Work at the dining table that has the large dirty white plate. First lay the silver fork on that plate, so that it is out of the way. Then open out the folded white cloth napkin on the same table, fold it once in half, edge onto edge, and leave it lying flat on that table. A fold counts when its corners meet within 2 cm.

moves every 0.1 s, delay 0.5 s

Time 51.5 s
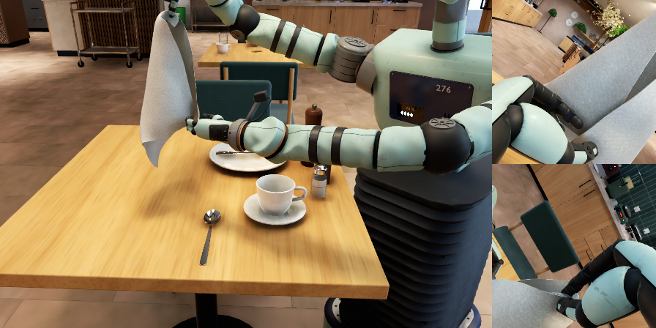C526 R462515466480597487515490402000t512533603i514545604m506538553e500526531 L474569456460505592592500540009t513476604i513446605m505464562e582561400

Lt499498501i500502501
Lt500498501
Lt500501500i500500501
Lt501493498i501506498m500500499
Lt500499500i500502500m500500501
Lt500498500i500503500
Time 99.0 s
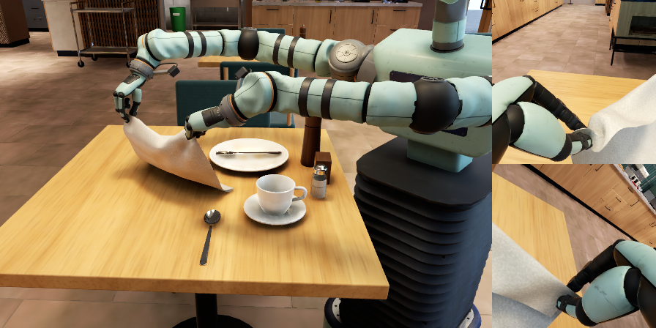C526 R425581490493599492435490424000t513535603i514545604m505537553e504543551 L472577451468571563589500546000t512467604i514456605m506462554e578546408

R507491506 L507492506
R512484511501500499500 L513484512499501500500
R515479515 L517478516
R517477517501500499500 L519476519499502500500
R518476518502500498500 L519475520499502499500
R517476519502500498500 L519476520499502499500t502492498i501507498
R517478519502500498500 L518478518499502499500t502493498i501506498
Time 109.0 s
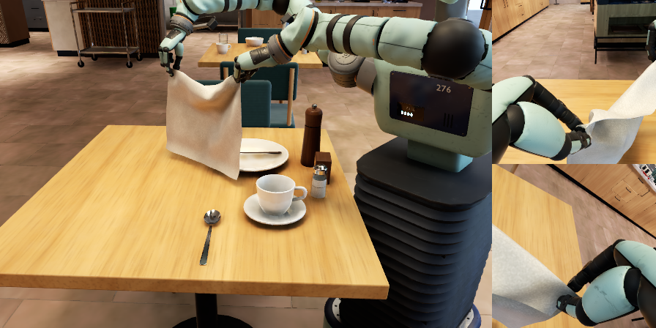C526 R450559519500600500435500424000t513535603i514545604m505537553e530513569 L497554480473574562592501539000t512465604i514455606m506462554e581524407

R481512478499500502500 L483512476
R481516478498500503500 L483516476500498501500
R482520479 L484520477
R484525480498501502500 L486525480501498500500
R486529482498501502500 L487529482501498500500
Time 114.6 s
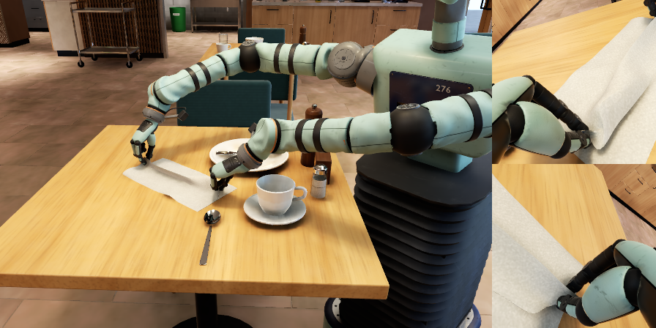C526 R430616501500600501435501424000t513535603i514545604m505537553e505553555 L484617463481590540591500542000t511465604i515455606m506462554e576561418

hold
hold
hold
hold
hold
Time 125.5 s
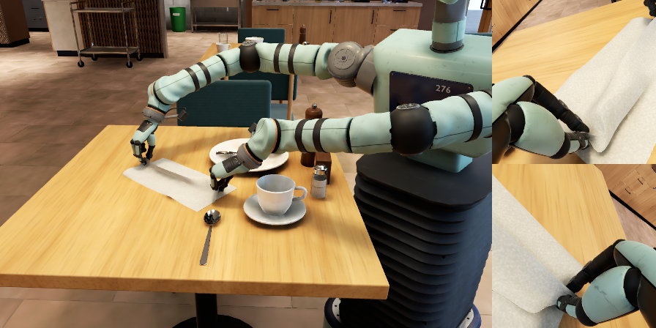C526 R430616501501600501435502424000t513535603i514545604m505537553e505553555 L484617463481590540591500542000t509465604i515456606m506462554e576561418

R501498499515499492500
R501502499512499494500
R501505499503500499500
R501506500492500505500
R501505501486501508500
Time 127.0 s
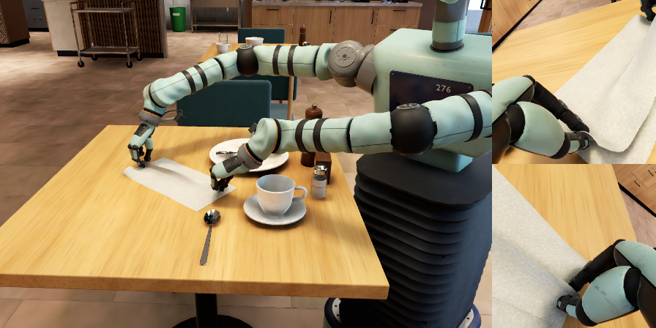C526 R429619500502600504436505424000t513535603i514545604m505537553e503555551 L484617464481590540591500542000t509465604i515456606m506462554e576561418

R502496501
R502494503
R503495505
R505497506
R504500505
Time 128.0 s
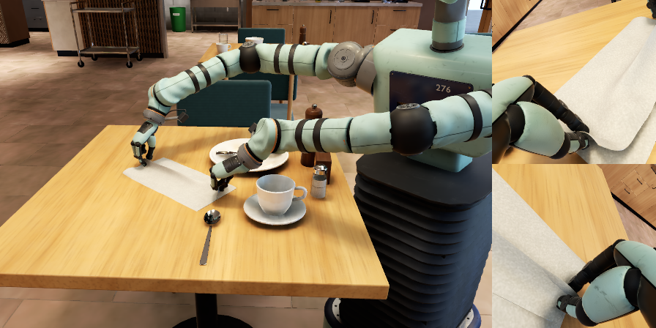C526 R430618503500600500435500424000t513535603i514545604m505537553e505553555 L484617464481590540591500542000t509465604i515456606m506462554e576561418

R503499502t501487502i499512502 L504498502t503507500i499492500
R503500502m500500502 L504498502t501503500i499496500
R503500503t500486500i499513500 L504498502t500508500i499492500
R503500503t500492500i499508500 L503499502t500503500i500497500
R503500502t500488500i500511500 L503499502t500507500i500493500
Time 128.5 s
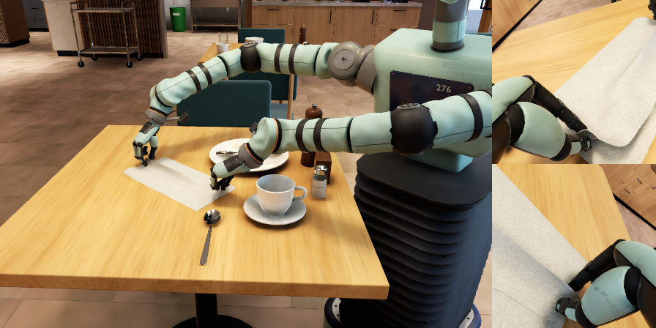C526 R430619504500600500435500424000t513531603i513549604m506537559e506553556 L485617464481590540591500542000t511468604i514454605m506464560e576561418

R503500502t500491500i500509500 L504498502t500503500i500497500
R503500502t500488500i500511500 L504498502t500507500i500493500
R504500502t500490499i500510500 L503498502t500503500i500497500
R504500503t500491499i500509500 L503498502t500507500i500494500
R503500503t500491499i500509499 L504498502t500503500i500498500
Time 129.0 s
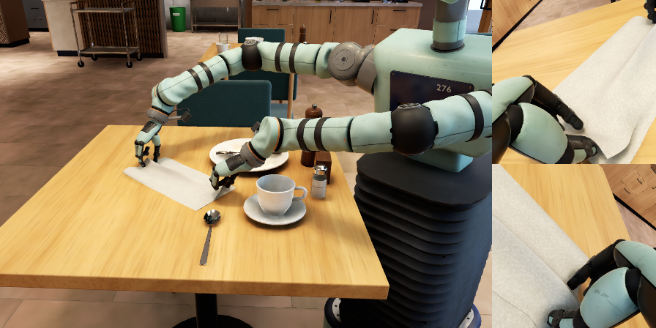C526 R431619505500600500435500424017t513519604i513560605m506536562e506552557 L486617465481590540591500542008t513475604i513446605m506463562e576561417

R503500502 L504498502t500507500i500494500
R503500502i500503500 L503498502t500503500i500498500
R503499502t500503501i500498501 L503498502t500506500i500494500
R503499502t500506501i500492501 L504498502
R503499502t500512501i500485500m500500498
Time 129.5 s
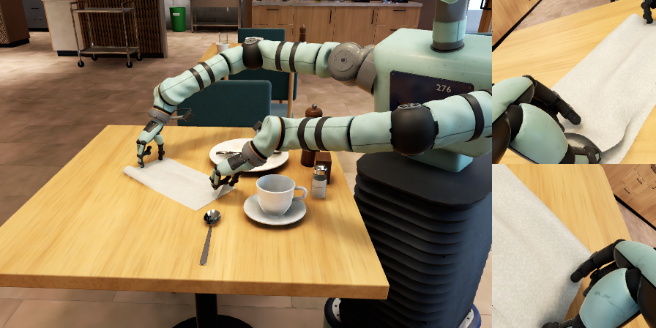C526 R432619507500600500435500424036t513506604i513572605m506536562e507551558 L487616467481590540591500542019t513483604i513438605m506463562e576560417

Rt500517500i501480499m500500497
Rt501515499i502483498
Ri501490499m500500497
hold
Rt500503500m500500497
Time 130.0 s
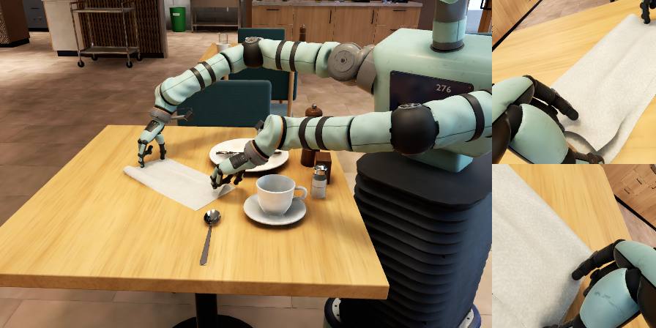C526 R433619508500600500435500424034t513507604i512570605m506536561e508550559 L488616468481590540591500542030t512490604i513432605m506463562e576560417

Rt500501500 L501499500
Ri500500501m500501499
Ri499501501
Rm500500502
hold
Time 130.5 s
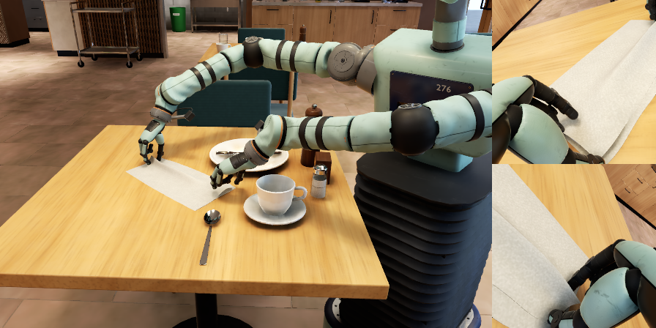C526 R433619508500600500435500424013t513520604i514554604m506536557e508550559 L488616468481590540591500542030t512490604i513431605m506463562e576560417

Rm500500503
Rt500500501
R501499500499500501500m500500502
R501498500498500502500
Rm500500501
R502499501499500501500t500501500m500500501
R502498500499500501500i500499500
R501498500499500501500
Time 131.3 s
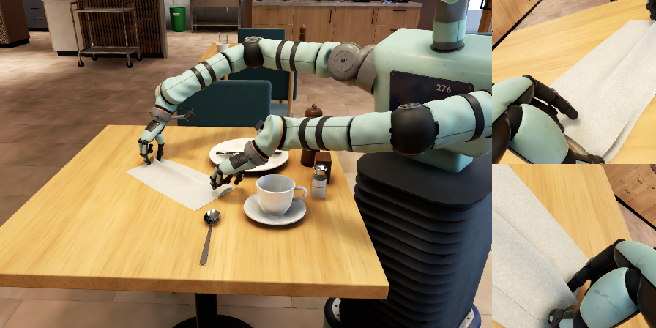C526 R433619508500600500435500424013t513520604i513554605m506537559e508550559 L488617468481590540591500542030t512490604i513431605m506463562e576560417

R501498500499500501500
hold
hold
hold
Rm500500501
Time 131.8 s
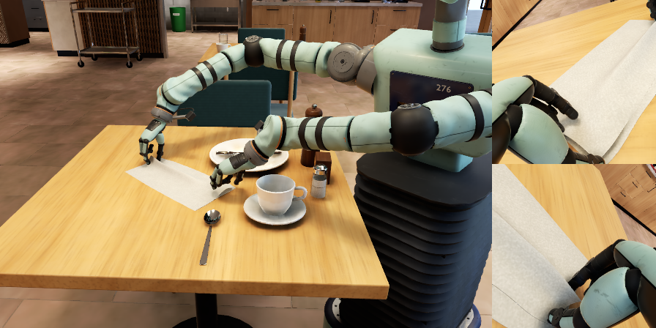C526 R433618508498600497435497424013t513520604i513555605m506537560e509550561 L488617468481590540591500542030t512490604i513431605m506463562e576560417

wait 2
R502498500501500500500t500499500i500501500
R502498500501500499500t499493501i499509501
R501497500501500499500t499486500i499517500m499500501
R501497500501500499500t500485500i500518500
Rt500488499m500500501
Rt500494500
Rt500498500
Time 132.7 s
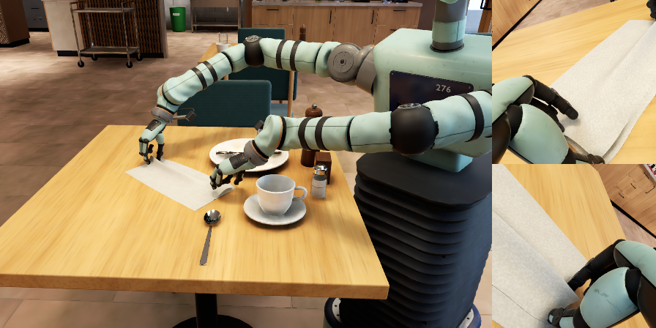C526 R433618508497600497435496424013t513520604i513554605m506537561e509550561 L488617468481590540591500542030t512490604i513431605m506463562e576560417

hold
hold
hold
hold
hold
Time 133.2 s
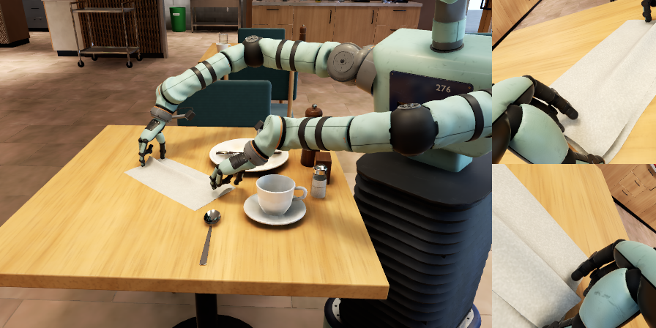C526 R433618508499600499435498424039t512504605i513574605m505537562e508550560 L488617468481590540591500542030t512490604i513431605m506463562e576560417

hold
R502496498504500497500 L503490500
R502493496508500493500 L504481499
R503492495510500492500 L505474499e499484493
R504493497510500492500 L507469498e499477491
R507495502507500495500 L513466494
R510497507503500498500 L518465490499500499500
R511497510 L522464488
R510498511 L524464486499501499500
R510498510 L524465485499501499500
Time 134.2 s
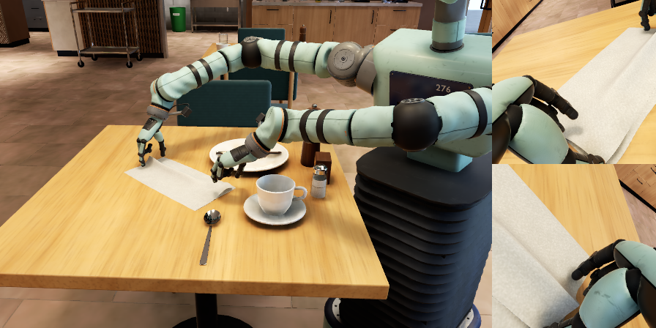C526 R434617507507599508436511424039t513504605i513574605m505537562e506550556 L489610468481590540591500542030t512490604i513431605m506463562e576556414

R510498510 L523468485499500499500
R509498510 L519473488499500499500e510478486
R509498511 L514479491
R509498511 L508488495499500499500
R510498510
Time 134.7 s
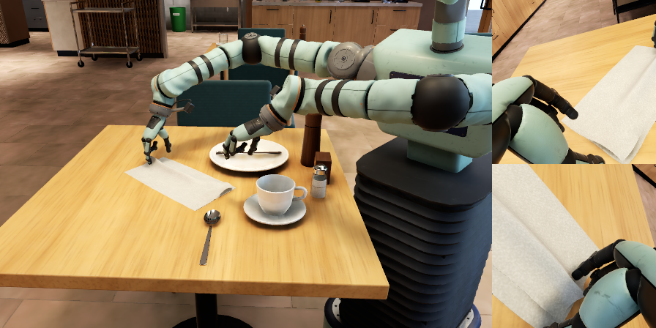C526 R438616511512598515436519425039t513504605i513574605m505537562e507547558 L498592462481590539591501542030t512490604i513431605m506463562e580542402

R510498511 L502499500
R509497511
R508490509498500501500
R507483508497500503500
R506479508496500504500
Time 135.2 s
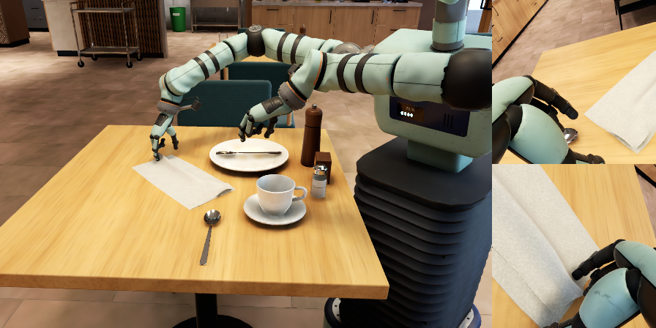C526 R442616516512598514436519425039t513504605i513574605m505537562e510542562 L506579457482591537591501542030t512490604i513431605m506463562e585532394

R505479506496500503500
R503486503497500502500
hold
R501498501500500500500
hold
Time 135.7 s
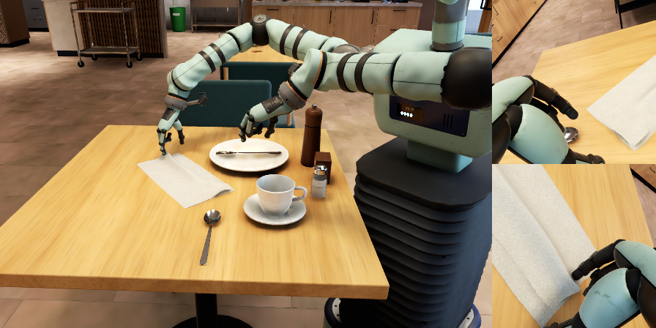C526 R446613521510599512436516425039t513504605i513574605m505537562e514533565 L506580457483591537591500542030t512490604i513431605m506463562e585532394

R502498500
hold
R502501498
R502506494
R502509493
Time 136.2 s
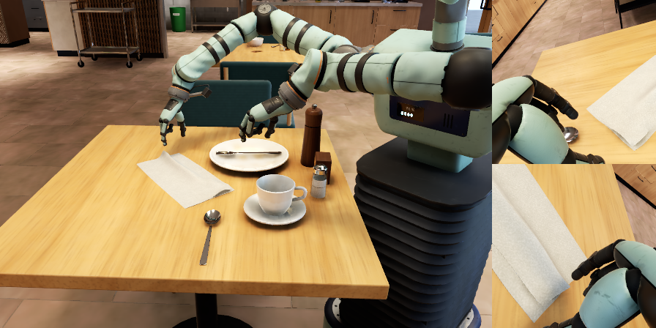C526 R447608523506599508435510424039t513504605i513574605m505537562e517527565 L506580456483591537591500542030t512490604i513431605m506463562e585532394

R503509496
R503509499
R503507501
R504506502
R504505503
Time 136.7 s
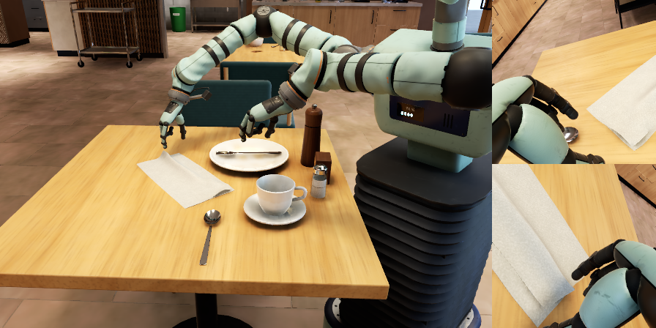C526 R447611521507599508435511424039t513504605i513574605m505537562e516530565 L506580456483591537591500542030t512490604i513431605m506463562e585532394

R504505503
R503504503
R503503502
hold
hold
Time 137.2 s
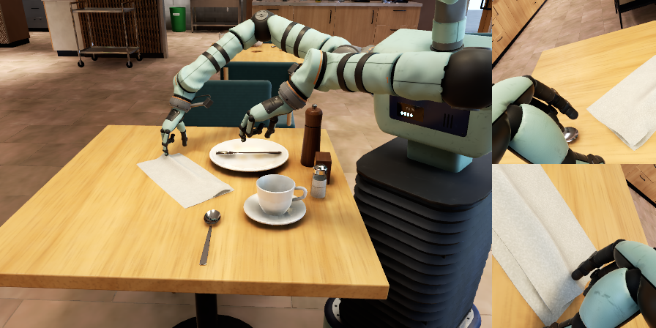C526 R448615521507599508435510424039t513504605i513574605m505537562e515532565 L506580457483591537591500542030t512490604i513431605m506463562e585532394

hold
R501494500
R501488500
R502484500
R502481500
R502480501
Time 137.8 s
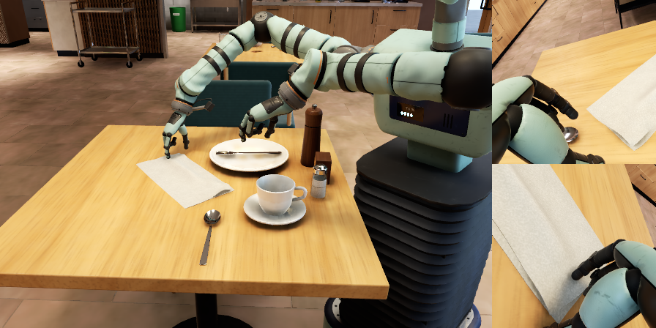C526 R449618522507599508435511424039t513504605i513574605m505537562e515533565 L506580457483591537591500542030t512490604i513431605m506463562e585532394

R502482501
R501487500
R501493500
hold
R502498501
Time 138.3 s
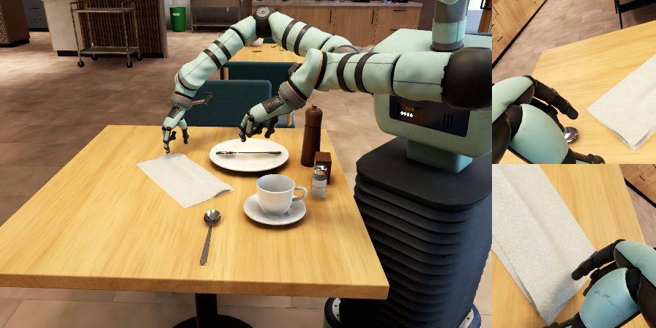C526 R449612522506599508435510424039t513504605i513574605m505537562e517529565 L506580457483591537591500542030t512490604i513431605m506463562e585532394

hold
R501492501t500494500i500506500 Lt500505500i500495500
R501483501t500488499i500512499 Lt500511500i500490500
R500471503499500500500t500487498i500513498 Lt500515500i500485500
R498460505498500502500 Lt500516499i500485499
R497454509496501504500e512485504
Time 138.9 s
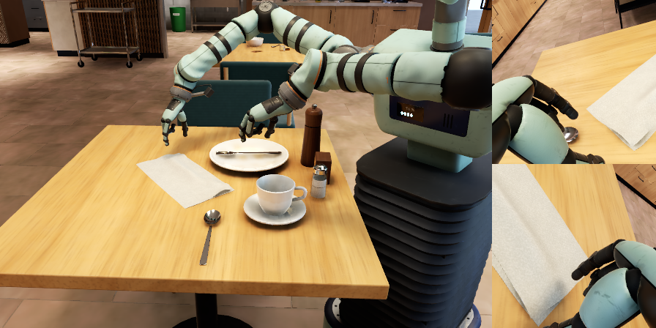C526 R449607522507599508435510424039t513504605i513574605m505537562e518526565 L506580457483591537591500542030t512490604i513431605m506463562e585532394

R495453514493502506500t500498500e515489509 Li500496499
R495458515492502507500e514494510
R496468513494502506500e510499509
R498480508496501503500e505503506
R500490503 L501498499
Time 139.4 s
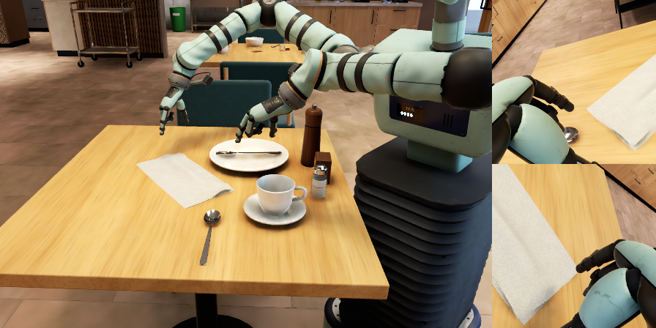C526 R448596523505600507435509424058t513491603i513588604m505537562e521519564 L506580457483591537591500542053t512505604i513415605m506463562e585532394

hold
R501498500
hold
hold
hold
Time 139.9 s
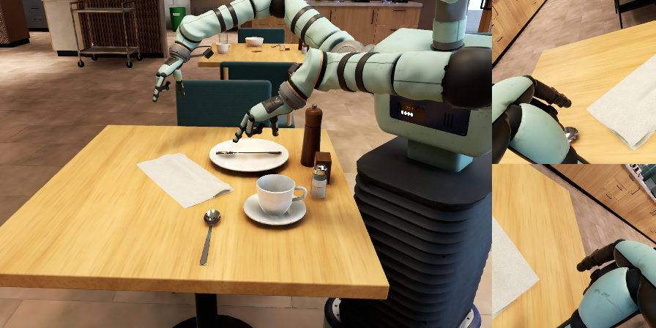C526 R445577529496600495433494426061t512489603i513589604m505537562e529515569 L506580457483591537591500542060t512510603i513411604m506463562e585532394

hold
hold
R502499500
hold
hold
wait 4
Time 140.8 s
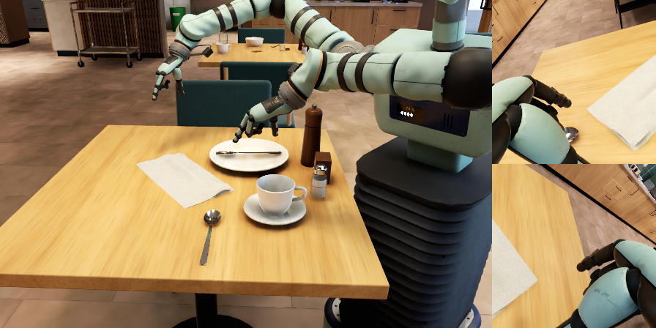C526 R444577529496600495433494426061t512489603i513589604m505537562e529515569 L506580456483591537591500542060t512510603i513411604m506463562e585532394

hold
hold
hold
hold
hold
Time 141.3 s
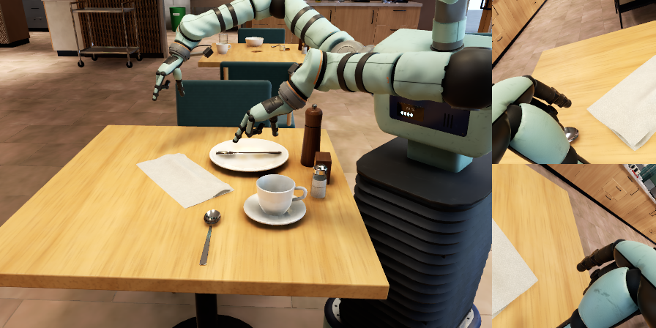C526 R444577529496600495433494426061t512489603i513589604m505537562e529515569 L506580456483591537591500542060t512510603i513411604m506463562e585532394

hold
hold
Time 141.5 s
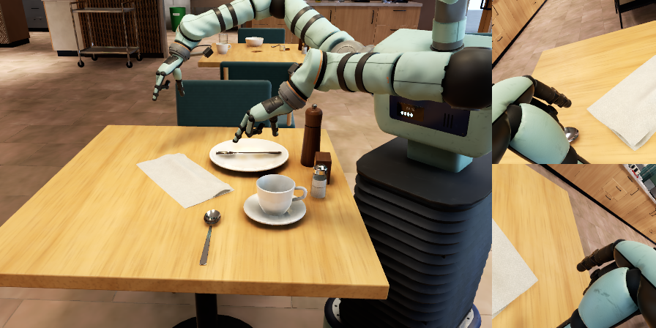C526 R444577529496600495433494426061t512489603i513589604m505537562e529515569 L506580456483591537591500542060t512510603i513411604m506463562e585532394

hold
hold
hold
hold
hold
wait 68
done
